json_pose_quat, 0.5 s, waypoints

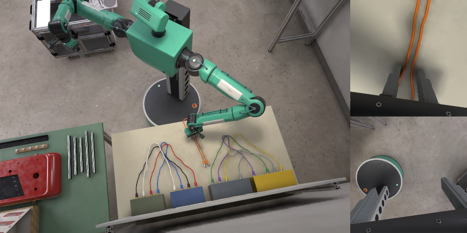R 347 -434 375, 0 0 -100, 0 -100 0, 110. L 331 420 15, 13 18 -98, 84 -54 1, 28. Base. Camera 729 568 1546, -28 -21 -94, -53 84 -3
{"right": {"position": [0.347, -0.434, 0.375], "rotation": [0.001, -1.000, 0.000, 0.000], "gripper": 0.110}, "left": {"position": [0.331, 0.420, 0.015], "rotation": [0.048, -0.872, -0.476, -0.100], "gripper": 0.028}, "base": [0.000, 0.000, 0.000]}

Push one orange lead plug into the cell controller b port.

{"right": {"rotation": [0.001, -1.000, 0.000, 0.001]}, "left": {"position": [0.336, 0.429, 0.035], "rotation": [0.053, -0.871, -0.476, -0.110]}}
